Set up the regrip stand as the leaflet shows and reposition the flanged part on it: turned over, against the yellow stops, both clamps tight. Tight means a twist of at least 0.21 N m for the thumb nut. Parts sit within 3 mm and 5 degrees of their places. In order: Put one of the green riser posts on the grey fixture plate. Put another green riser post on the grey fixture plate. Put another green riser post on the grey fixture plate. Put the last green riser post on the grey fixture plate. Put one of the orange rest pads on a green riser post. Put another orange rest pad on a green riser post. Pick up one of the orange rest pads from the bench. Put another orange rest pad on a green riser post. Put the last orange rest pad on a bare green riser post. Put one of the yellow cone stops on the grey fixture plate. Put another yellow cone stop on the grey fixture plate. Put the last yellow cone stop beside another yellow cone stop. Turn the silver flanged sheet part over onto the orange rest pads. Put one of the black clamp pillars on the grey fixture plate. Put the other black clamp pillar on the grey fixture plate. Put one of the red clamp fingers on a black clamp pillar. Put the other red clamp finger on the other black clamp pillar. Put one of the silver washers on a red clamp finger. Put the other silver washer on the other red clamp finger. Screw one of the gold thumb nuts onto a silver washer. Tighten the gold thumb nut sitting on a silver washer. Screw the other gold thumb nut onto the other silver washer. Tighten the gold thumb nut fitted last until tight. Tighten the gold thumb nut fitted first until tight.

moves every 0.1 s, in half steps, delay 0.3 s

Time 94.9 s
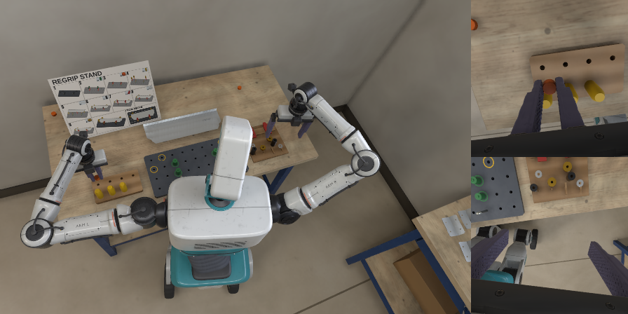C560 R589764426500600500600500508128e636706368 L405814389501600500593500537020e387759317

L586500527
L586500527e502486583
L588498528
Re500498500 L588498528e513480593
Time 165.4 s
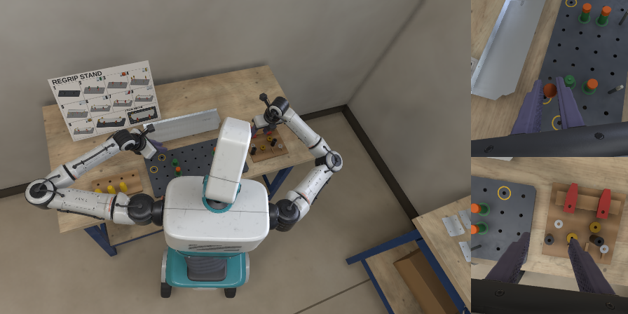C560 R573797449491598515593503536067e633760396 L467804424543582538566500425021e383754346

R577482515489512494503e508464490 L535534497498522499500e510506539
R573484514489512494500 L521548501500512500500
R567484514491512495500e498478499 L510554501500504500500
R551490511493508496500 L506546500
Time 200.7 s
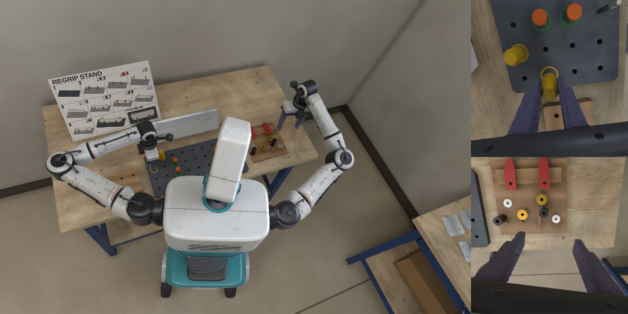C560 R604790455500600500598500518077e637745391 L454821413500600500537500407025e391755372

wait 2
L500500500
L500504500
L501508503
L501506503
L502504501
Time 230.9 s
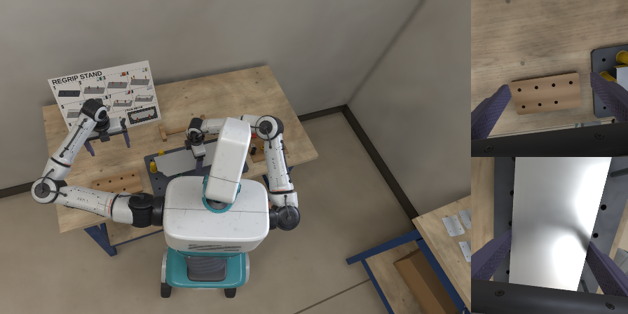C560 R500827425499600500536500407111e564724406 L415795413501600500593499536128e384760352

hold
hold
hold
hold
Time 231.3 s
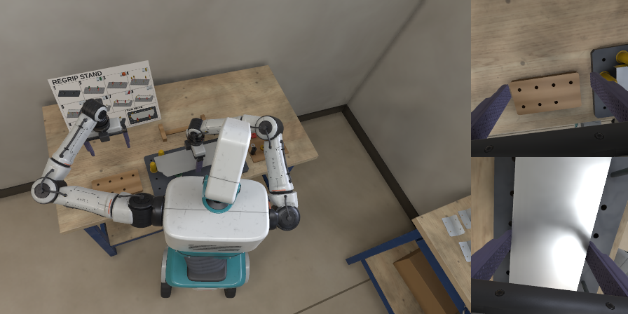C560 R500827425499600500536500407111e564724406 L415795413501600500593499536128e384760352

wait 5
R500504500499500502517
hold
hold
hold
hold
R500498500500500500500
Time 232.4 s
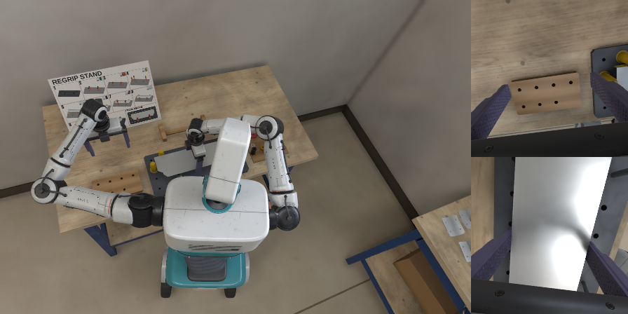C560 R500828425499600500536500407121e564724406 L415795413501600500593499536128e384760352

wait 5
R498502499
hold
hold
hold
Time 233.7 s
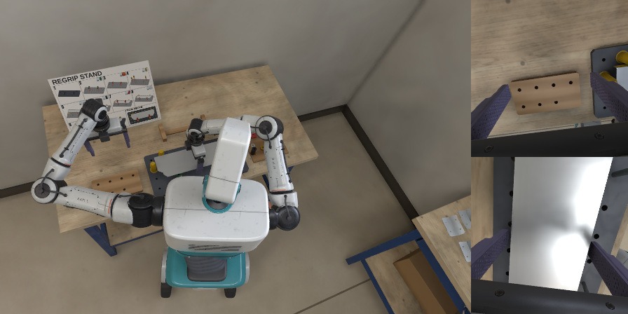C560 R500828425499600500536500407128e564725407 L415795413501600500593499536128e384760352

R513438504500492500507
R525456506500484500490
R540476512498478499494
R549490517498472499489
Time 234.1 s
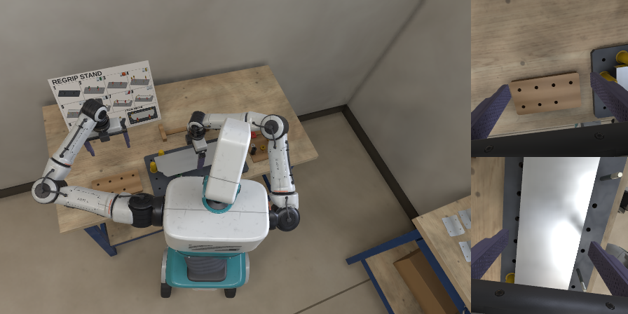C560 R501814425498600500537501407128e567718404 L415795413501600500593499536128e384761352

R556496517501468498500e547498503
R556498515501468498484
R556498517500468500500
R557498517500468500494
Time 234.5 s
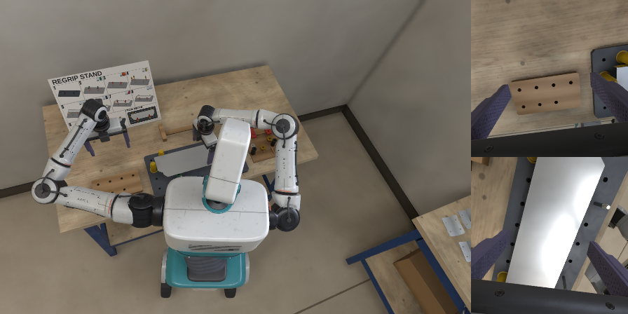C560 R510809428498600500554501416120e576716404 L415795413501600500593499536128e384760352

R559498518501468498500
R557498517501468498495e546504496
R555500519499468497500
R555498519501468498494
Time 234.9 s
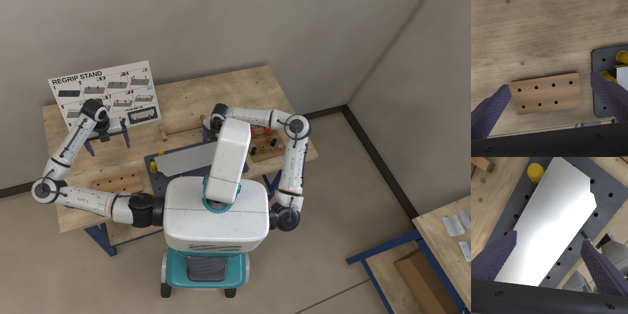C560 R522809431499600500573501432103e588717404 L415795413501600500593499536128e384760352

R554500516500470500500
R554502516500470500495 L500500500499500502500
R553502518501468498500
R555500519501468498494e537508491
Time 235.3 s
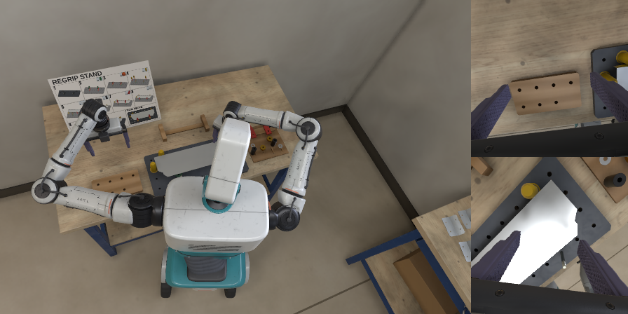C560 R535808435499600500587501451092e598719403 L415795413501600500593499536128e384760352

R555500519501468498500
R556500517500468500495
R556500515498468499500
R556498517501468498494
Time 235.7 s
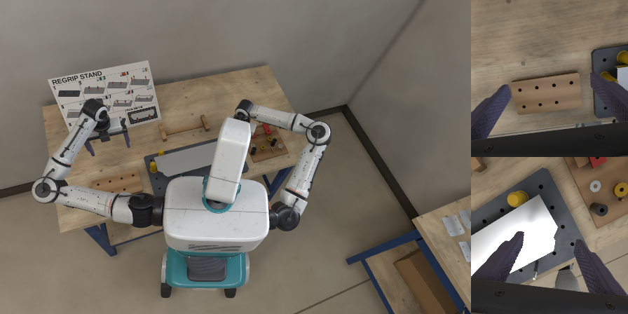C560 R547809439499600500596501474081e608722402 L415795413500600500593500536128e385760352

R555500519501468498500
R554500516501468498496e530508485
R550500515500472500500
R545498515500476500500
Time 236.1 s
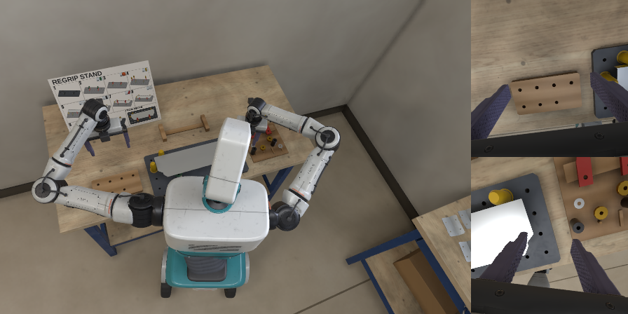C560 R559809442500600500600500498070e617725399 L415795413500600500593500536128e385760352

R534498512501480498500
R523498508501486498500
hold
R502500501500498500503
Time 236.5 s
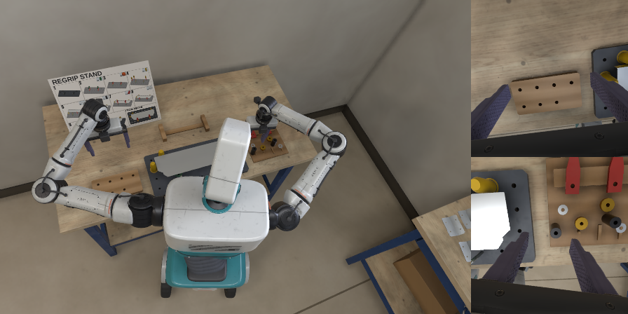C560 R570808445500600500598500519066e624727396 L415795413500600500593500536128e384761352

hold
hold
R500500500500502500495
hold
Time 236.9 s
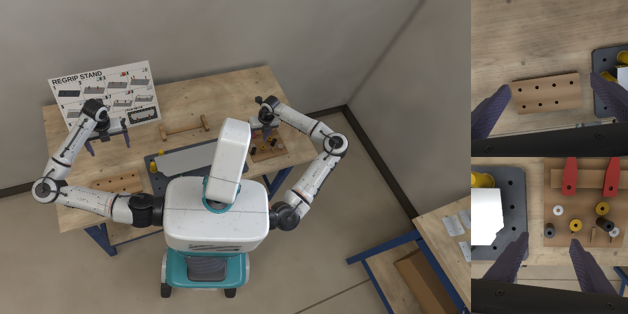C560 R572808446500600500597500524067e625728395 L415795413500600500593500536128e385761352

hold
R503500499500500500505
L501500498 B500500502
R503500499 L499500496500498500500 B500500504
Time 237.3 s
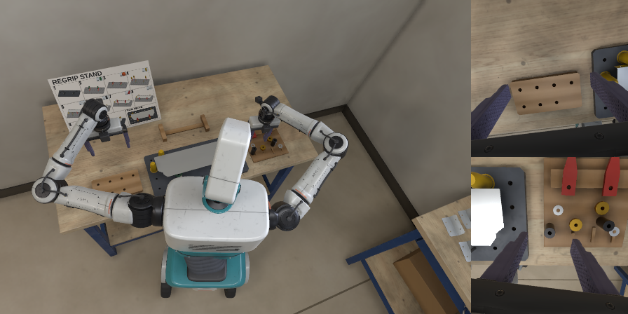C560 R572808446500600500597500523064e625728395 L415795413500600500593500536128e385761352

R505500497 L496500494 B500500506
R508500496500502500500 L494500494 B500500508
R509500497 L494500494500498500500 B500500510
R512500496500504500500 L494500494 B500500512
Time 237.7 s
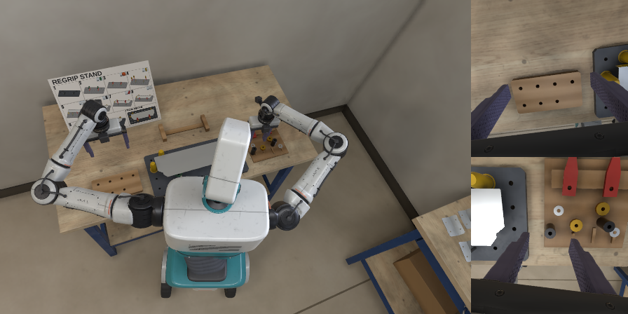C560 R571808446500600500597500524064e625728395 L414795411500600500593500538128e384760351

R517500493 L494500492500498500500 B500500514
R520500492501504498500 L496500492 B500500516
R522500491501506498500 L496500494500498500500 B500500517
R525500489500506500500 L496500494 B500500518
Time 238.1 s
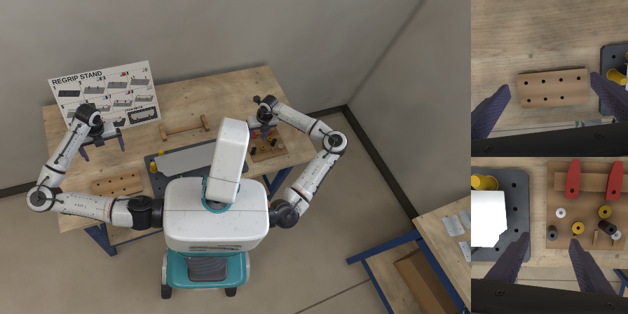C560 R570808447500600500597500525064e625728397 L410795406500600500591500542128e383759345

R529500489500506500500e521498482 L497500495 B500500520
R531500489500508500500 L497500495 B500500521
R532500487500508500500 L496500494500498500500 B500500522
R534500486498508499500 B500500522
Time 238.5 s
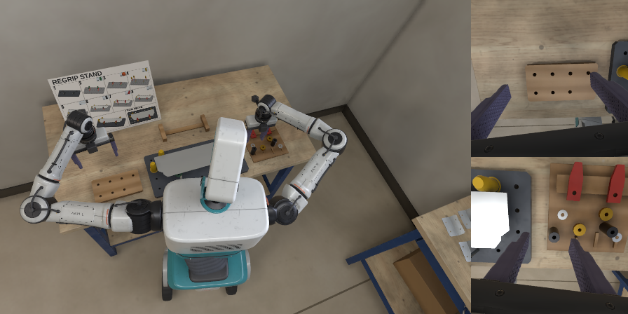C560 R568808447500600500597500526064e625729399 L405795399500600500588500547128e382758335

R536500487498508499500 L499500497 B500500523
R536500487500508500500 L499500497 B500500523
R539500486500510500500 L499500497 B500500524
R539500484500510500500 B500500524
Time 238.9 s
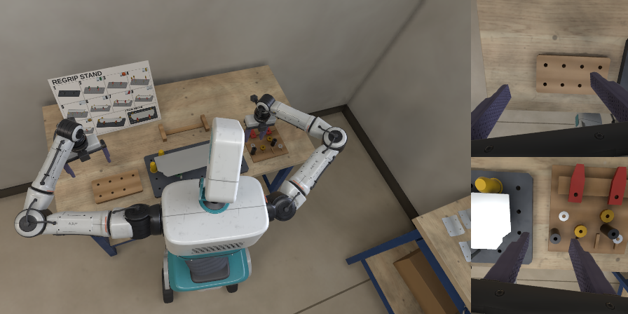C560 R567808447500600500596500527064e626729402 L400795390500600500584500554128e382757324

R539500484500508500500 B500500524
R539500486500508500500 B500500523
R539500486500510500500e528506474 B500500523
R539500484498510499500 B500500522
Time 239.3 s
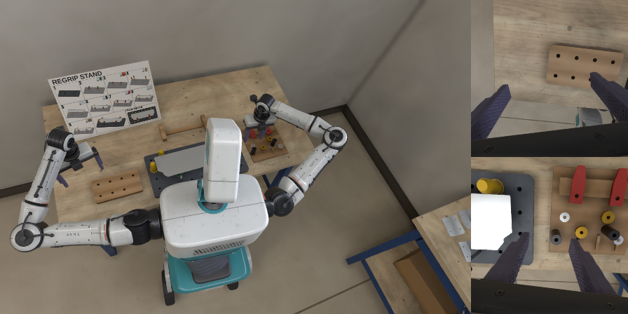C560 R567808448500600500596500527064e627731404 L395795380500600500580500560128e382757314

R539500486498508499500 L501500503 B500500521
R538500487500508500500 L501500504 B500500520
R536500487501508498500 L501500504 B500500519
R532500486501508498500 L501500504 B500500517
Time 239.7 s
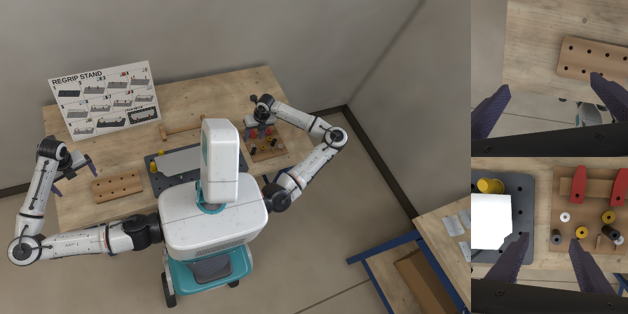C560 R567808448500600500596500527064e629734406 L391795372500600500576500565128e383757304

R532500487500508500500 L503500505500502500500 B500500516
R529500489498508499500 L503500505 B500500515
R527500490498506499500 L503500505 B500500513
R524500491500506500500 L502500507500502500500 B500500511
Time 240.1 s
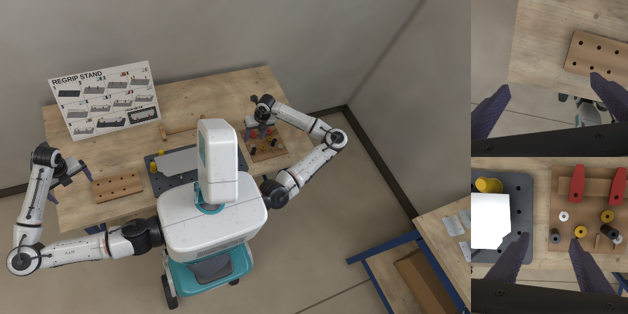C560 R567808447500600501596500527064e630738407 L389795365500600500572500569128e385757297

R522500491500506500500 L503500509 B500500509
R520500492 L503498509500502500500 B500500507
R515500494500502500500 L501500509 B500500504
R512500496500504500500 L501500509500502500500 B500500502
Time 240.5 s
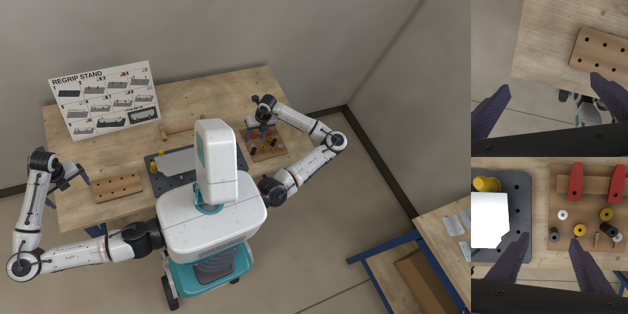C560 R569808447500600500597500525064e632742407 L388795362500600500571500571128e385758294

R509500497 L502500507
R507500498 L502500507
R505500497
L501500503500502500500
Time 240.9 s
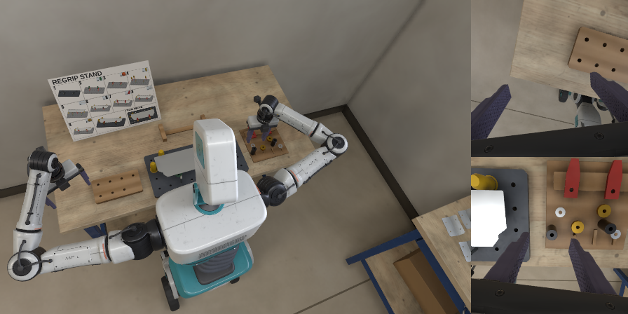C560 R570808446500600500597500524064e633745406 L388795362500600500571500571128e385760294

hold
hold
R500514500500500500494
R503528499500500500482
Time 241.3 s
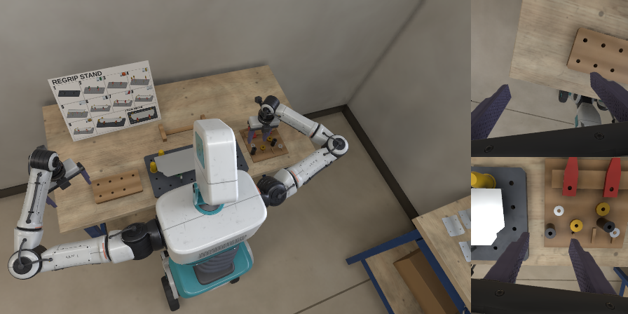C560 R571808446500600500597500524064e634746405 L389795363500600500571500570128e385761296

R504542495500502500500
R503550492500502500474e505524497
R502554494
R505554497
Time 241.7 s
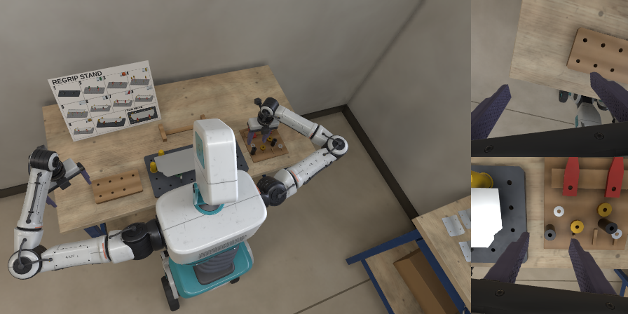C560 R572812446500600500597500524064e634747405 L389795363500600500571500570128e385761296

R504550499
R502546501
R500534500
R500522500
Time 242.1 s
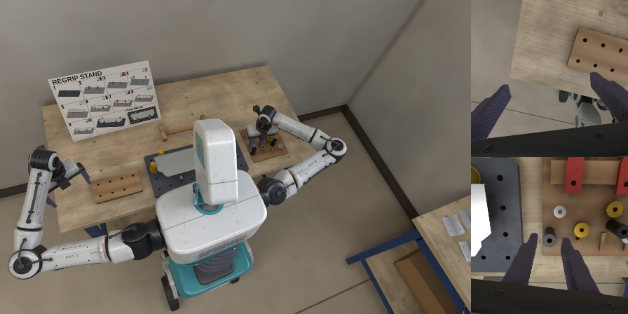C560 R572824445500600500597500523038e635751404 L389795363500600500571500570128e385761296

R500510500
hold
hold
R500500500500502500462
